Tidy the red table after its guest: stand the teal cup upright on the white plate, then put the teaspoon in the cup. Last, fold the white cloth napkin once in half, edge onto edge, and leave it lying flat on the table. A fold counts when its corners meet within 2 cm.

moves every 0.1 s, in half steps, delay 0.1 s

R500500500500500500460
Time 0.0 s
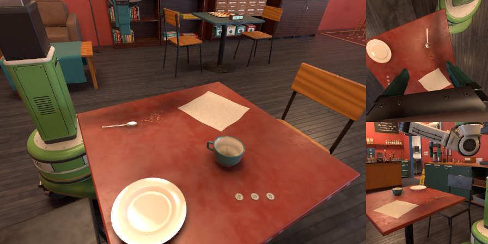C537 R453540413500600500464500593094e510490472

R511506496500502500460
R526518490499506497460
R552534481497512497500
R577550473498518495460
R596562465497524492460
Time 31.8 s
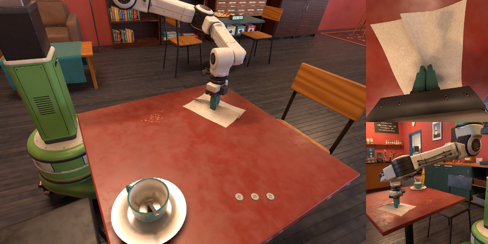C537 R536629448500600499567501574006e520548526

R434450430481500518500e500508485
R442442438485500513500e505492478
R473424471494500504500e510468491
R511418514501500498500e509454515
R558440562e498462554
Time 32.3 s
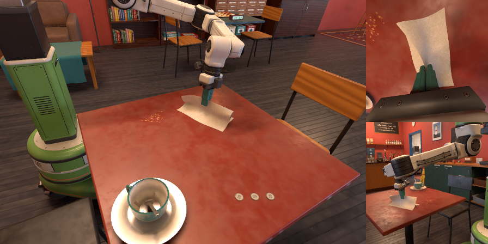C537 R524613435489599488567516573006e521547523

R589478596499500502500e485484579
R598508606e481500574
R588522597503500499500e482504556
R577540584504508495500e488508532
R568554573503514497500
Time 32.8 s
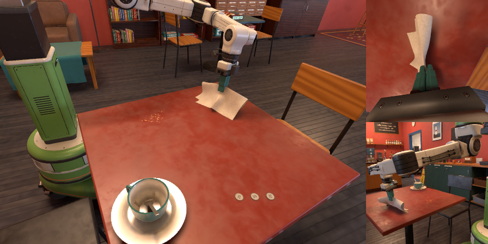C537 R545611458490599489567515572006e518543539

R560558563494522508500
R553556558482528521500
R541544546476532529500
R528532532477532533500
R508518508490524513500
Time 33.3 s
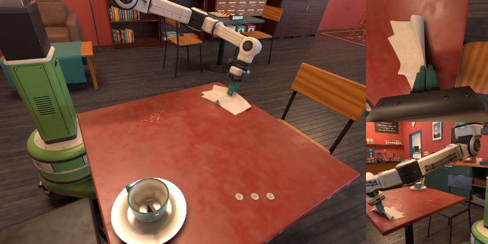C537 R559625473472594482578534553006e515552540

R489512486506514487500
R486502483509506480500
R492500492505502489500
hold
hold
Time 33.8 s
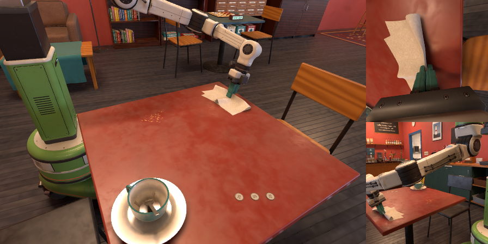C537 R558627472474595485584530546006e516554537

hold
R500500500500500500514
hold
hold
hold
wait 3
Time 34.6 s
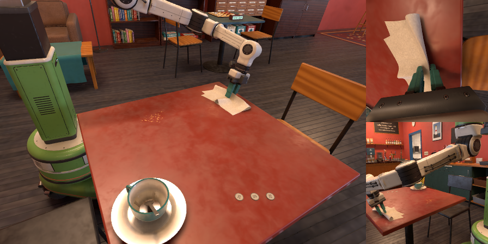C537 R558627472474595485584530546020e516554537

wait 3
R509492504507500488500e504480506
R519486511513500475500e508464512
R527488514515500470500
R528500516516500472500
R525512513512500477500
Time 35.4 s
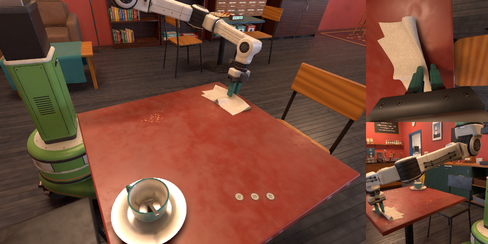C537 R561625474487599493587515547020e517548539

R518518508509500484500
R509514504504500491500
R502506501502500496500
hold
hold
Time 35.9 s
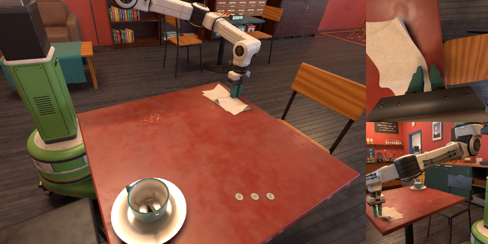C537 R565628476500600500588500548020e517547539

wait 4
R500500500
hold
hold
hold
R497478501500500500532
R494456504
R473440521500496500500e492462543
R449442541500492500500e483458565
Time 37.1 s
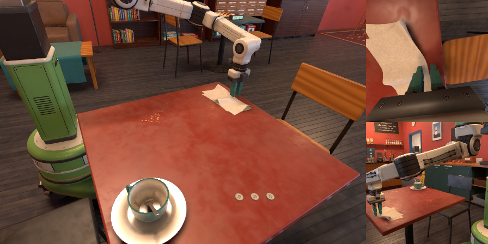C537 R565624476500600500588500548022e517545541

R427462558500490500500
R420488563500490500500
R434512552
R457526534501496503500
R478538516
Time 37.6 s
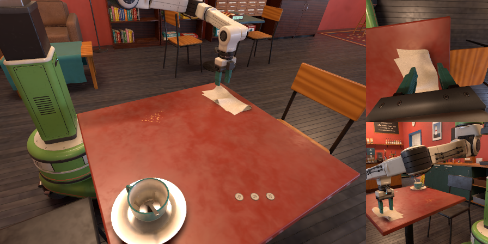C537 R548617489501600500584499554052e509540559

R491542507e496518500
R497542501e500514496
R500534500e497518497
R500520500e496516500
Re497506501
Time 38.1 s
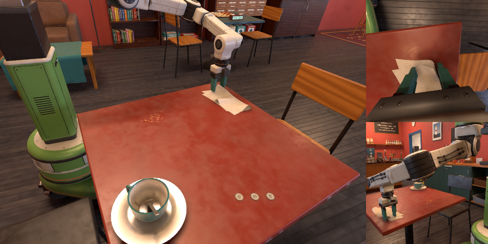C537 R546627491500600500584500555052e507545560

R500500500
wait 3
R500500500500500500460
R500500500500500500460
R500498500500500500460
R498498499
hold
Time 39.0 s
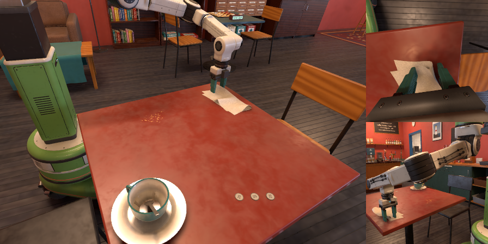C537 R546628491500600500584500555052e507546560

R500500500500500500460
R500500500500500500465
hold
hold
hold
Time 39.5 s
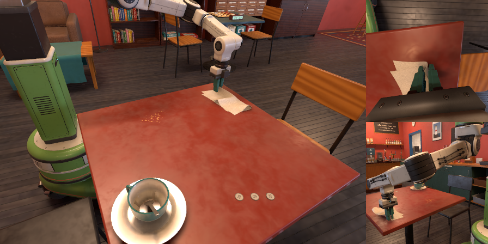C537 R545628491500600500584500555012e507546560

hold
hold
hold
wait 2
R505492504489502515500
R512488507479506534500
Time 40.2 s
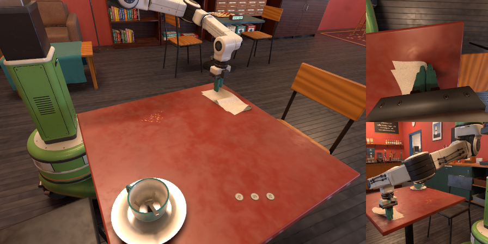C537 R545628491500600500584500555006e507546560

R518490510472508544500
R516494509472510544500
R512498507476508540500e513526464
R509502504482506531500
R506502502490504518500
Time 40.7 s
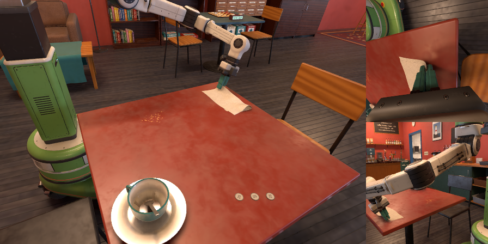C537 R549626493465592480580540545006e507553556

hold
hold
hold
R500500500500500500514
hold
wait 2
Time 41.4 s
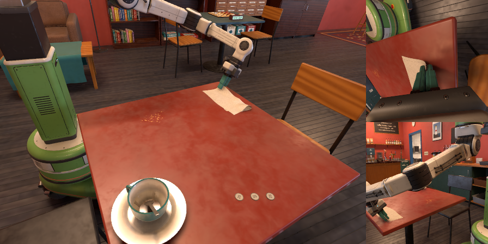C537 R550627494458588477577548541006e508555552

hold
hold
hold
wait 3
R509494504511500479500
R518488510521500461500
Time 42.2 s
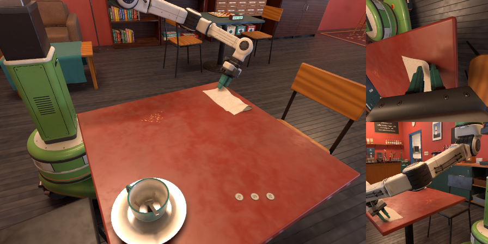C537 R550627494457588477577548541020e508555552

R523490512524500454500
R525502513524500456500e499458523
R521512511521500461500e500466515
R518518510515500470500e501478507
R511514505508500482500
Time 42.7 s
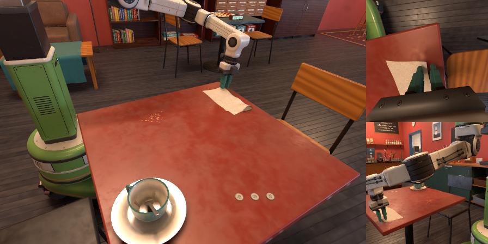C537 R555626497492600496588509547020e508545559

hold
hold
hold
R498482499502500501494
R500462496
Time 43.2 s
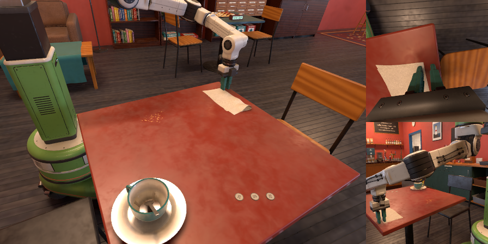C537 R556628497500600499588500548020e508544559

R508442477
R516436453
R526456420e541478437
R533482399e547492412
R537498385e545504395
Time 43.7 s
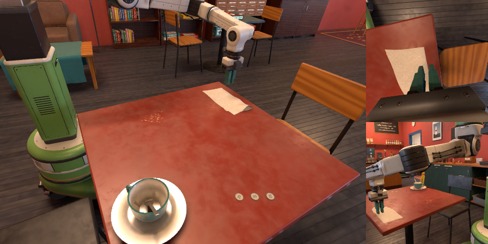C537 R560616488500600500588500548014e513538553

R537502385e540506389
R537502385
R536502387
R533502394
R529502408
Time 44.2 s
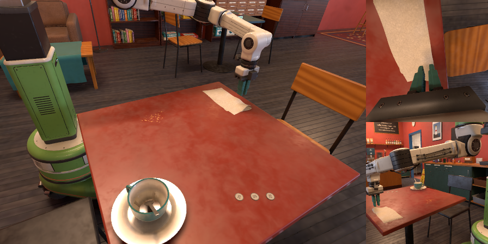C537 R569616459499600500588500548014e522540524

R523500432
R515500454
R507500479
R503500493
hold
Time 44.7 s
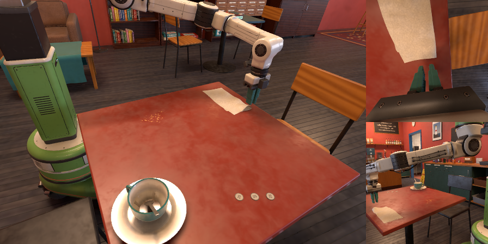C537 R574617442499600501588500548014e523542505

hold
hold
hold
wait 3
R510498522500504500526e501494513
R520500539500506500500e500492524
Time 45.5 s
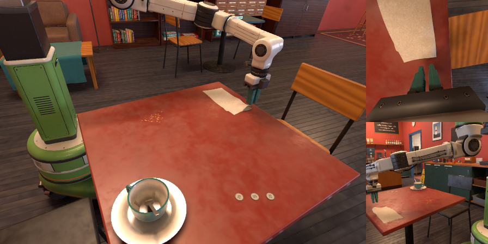C537 R575617443500600500588500547014e523542505

R528502551500504500500
R529506550
R522510540
R510518526
R500524511
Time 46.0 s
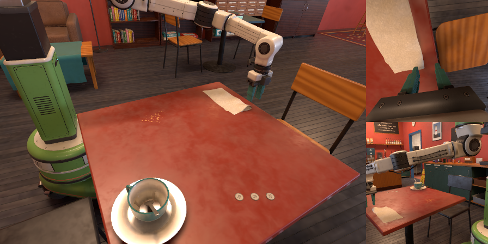C537 R581618454500600500589500545040e523542510

R494526499
R490526493
R489524495
R489522495
R487522494
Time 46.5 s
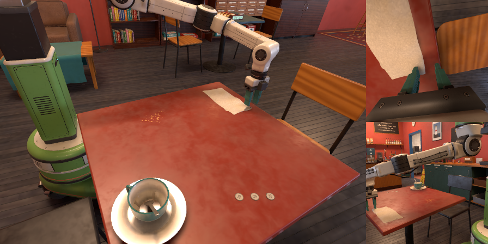C537 R579625454500600500589500545040e523545510

R477516488
R468510484
R475504487
R489502495e500494504
hold
